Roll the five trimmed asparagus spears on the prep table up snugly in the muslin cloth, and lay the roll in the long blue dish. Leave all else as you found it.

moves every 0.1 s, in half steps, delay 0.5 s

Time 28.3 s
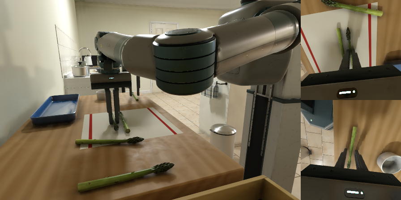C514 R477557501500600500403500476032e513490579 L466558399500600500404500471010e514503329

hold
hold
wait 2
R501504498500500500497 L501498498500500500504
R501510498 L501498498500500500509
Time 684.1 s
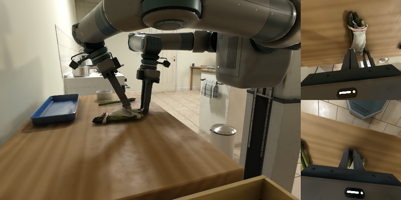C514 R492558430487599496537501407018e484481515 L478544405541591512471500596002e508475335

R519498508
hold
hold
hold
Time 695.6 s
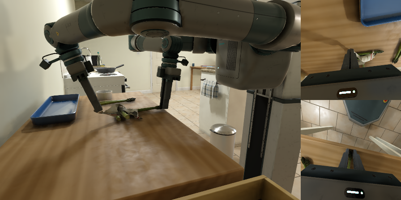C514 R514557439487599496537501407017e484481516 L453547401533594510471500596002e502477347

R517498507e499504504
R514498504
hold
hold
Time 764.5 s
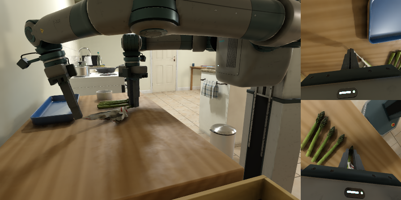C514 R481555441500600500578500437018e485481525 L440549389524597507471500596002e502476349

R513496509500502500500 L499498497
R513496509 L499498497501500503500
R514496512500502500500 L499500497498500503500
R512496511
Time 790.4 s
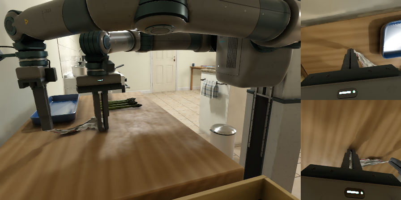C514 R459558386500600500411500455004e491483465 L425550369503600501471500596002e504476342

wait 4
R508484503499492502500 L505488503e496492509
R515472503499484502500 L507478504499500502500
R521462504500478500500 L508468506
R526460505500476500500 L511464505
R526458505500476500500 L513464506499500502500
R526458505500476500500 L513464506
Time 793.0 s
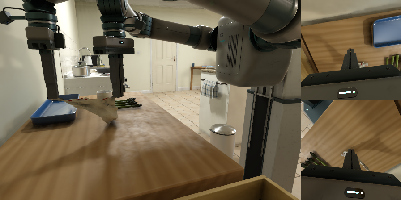C514 R474531387500600500449500414002e490466471 L432527372500600500471500596002e510462336

R532444507500470500500 L522450510e508472503
R532442507500470500500 L523448508
R532440507500470500500 L523448508
R531438508500472500500 L523446508
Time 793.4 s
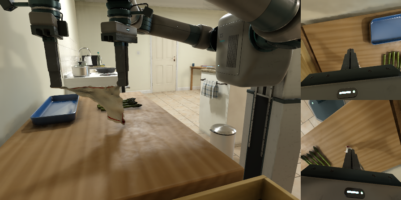C514 R478522388500600500464500407002e491461472 L434519373499600500471500596002e511458335

R532436509500472500500 L524444511
R532436509501470498500 L523442513
R532434509501470498500e516454501 L523440513
R533440508500472500500e519444503 L524442511
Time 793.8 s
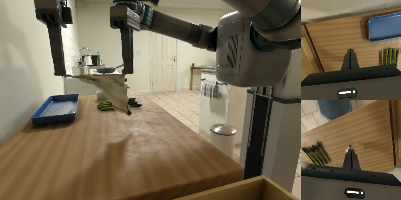C514 R483513389500600500481500402002e492456473 L437511374500600500471500596002e513453334

R523456506500480500500e517454504 L519458508
R514476504
hold
hold
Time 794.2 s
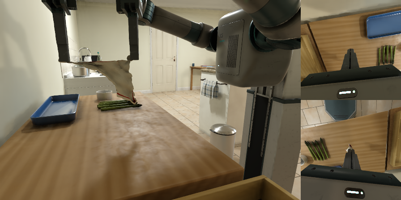C514 R487502390500600500498500400002e493450474 L441502375500600500471500596002e515448334

L501498503
hold
hold
hold
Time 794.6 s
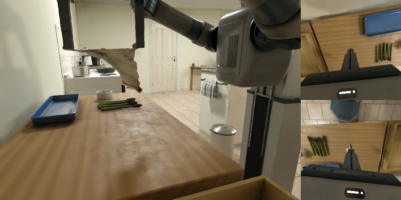C514 R492494391500600500511500401002e496442474 L444495377500600500471500596002e516445334

hold
L501498503
hold
hold
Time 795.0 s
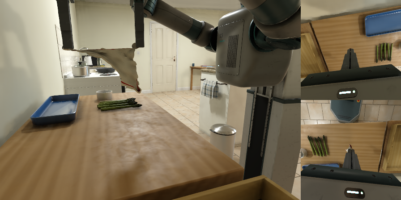C514 R491494391500600500512500401002e496442474 L444495377500600500471500596002e516445334

hold
hold
hold
hold
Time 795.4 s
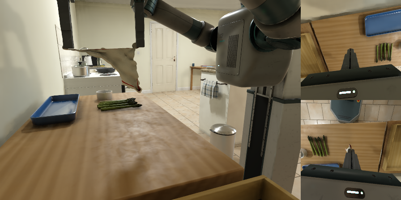C514 R491494391500600500512500401002e496442474 L444495377500600500471500596002e516445334

hold
hold
hold
R503498502
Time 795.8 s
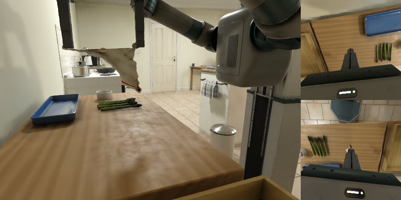C514 R491494391500600500512500401002e496442474 L444495377500600500471500596002e516445334

R505498503 L501498503
R508500503 L499498502
R509498504 L497498501
R509498504 L497498501
L496498499
R508498506
R508498506 L496498502
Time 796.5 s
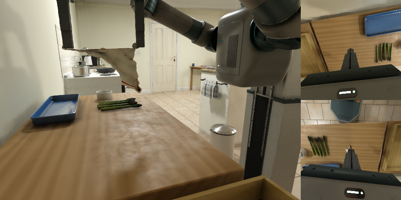C514 R492494391500600500512500401002e496442474 L443495377500600500471500596002e516445334

R508498506 L496498502
R509500504 L497496501
R509500504 L497496501
R509500504 L497498501
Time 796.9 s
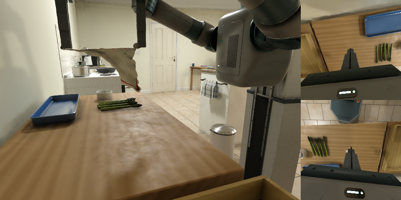C514 R493494391500600500512500401002e496442475 L442495376500600500471500596002e515445335

R509498504 L496498502
R508498506 L496498502
R508498506 L496498502
R508498506 L497498501
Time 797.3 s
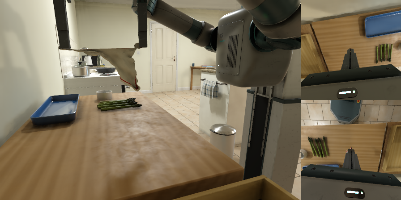C514 R494495392500600500512500401002e496442475 L441495376500600500471500596002e515445336

R509498504 L497498501
R509498504 L496498499
R509498504 L496498499
L497498501
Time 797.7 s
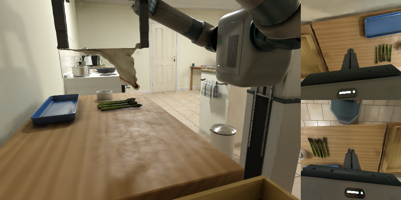C514 R495495392500600500512500401002e496442475 L440495376500600500471500596002e514445336

R507498504 L497498501
R508498506 L497498501
R509498504 L497496501e494496513
R509498504 L497496501
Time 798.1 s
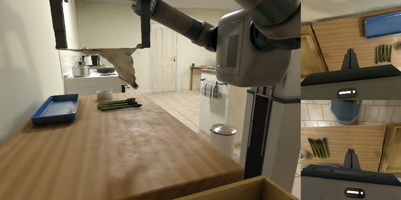C514 R496495392500600500512500401002e496442476 L439495375500600500471500596002e514445337

L497496501
hold
hold
hold
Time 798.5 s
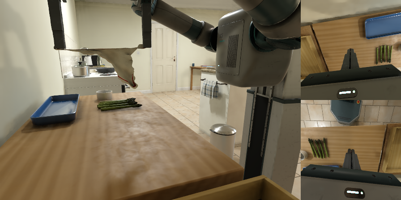C514 R497495393500600500512500401002e496442476 L439495375500600500471500596002e513446338

hold
hold
hold
hold
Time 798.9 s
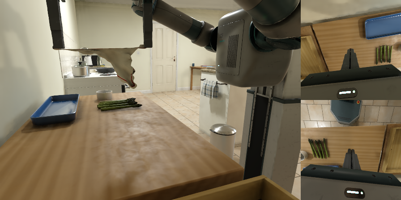C514 R497495393500600500512500401002e496442476 L438495375500600500471500596002e513445339

hold
hold
hold
hold
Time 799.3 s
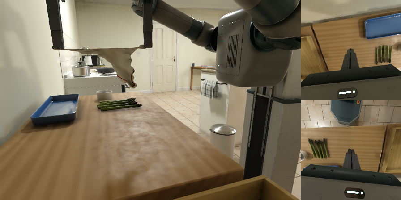C514 R497495393500600500512500401002e496442476 L438495375500600500471500596002e513445339

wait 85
R508514491500498500500 L510516492
R512532482500496500500 L517534482
R515546474500494500500 L521548476
R513550473500494500500 L520552477
R512548479500494500500 L518550483
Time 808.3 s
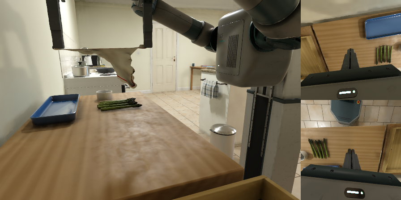C514 R497495393500600500512500401002e496442476 L438495375500600500471500596002e513445339

R509548487498494499500 L518548488
R508548491498494499500 L517548492e504522479
R509550494498494499500 L517548497
R508550496500494500500 L516548498
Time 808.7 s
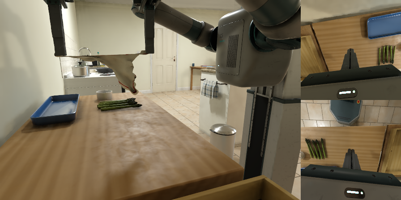C514 R499500389500600500514500401002e496444474 L440501372500600500471500596002e515447334

R507548500499494502500 L514550500
R507548507 L513550506
R507548514 L508548513
R507548522 L507548522
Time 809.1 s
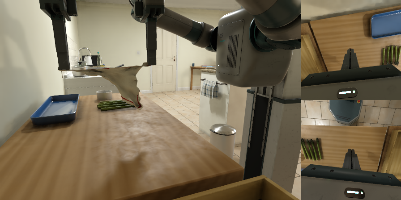C514 R500509386501600500517500402002e495449471 L443510369500600500471500596002e517452329

R507550529 L506548528
R505550532 L505546532e487518513
R504548534 L502544533
R503544536 L501542534
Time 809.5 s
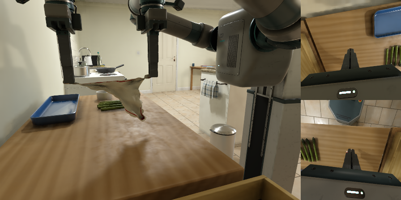C514 R501518386500600500520500402002e493454471 L445518369500600500471500596002e518456325

R498540535 L500540536
R498536535 L498538539
R497534537 L497536541
R495534540 L495536540
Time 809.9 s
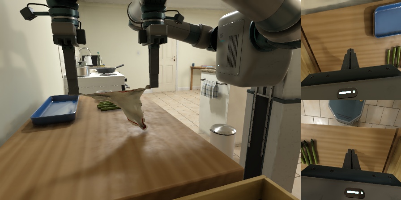C514 R502526391500600500520500402002e491459474 L445527373500600500471500596002e516460326

R495534540 L493532539
R495534540 L493532539
R493534539 L494534537
R493534539 L494534537
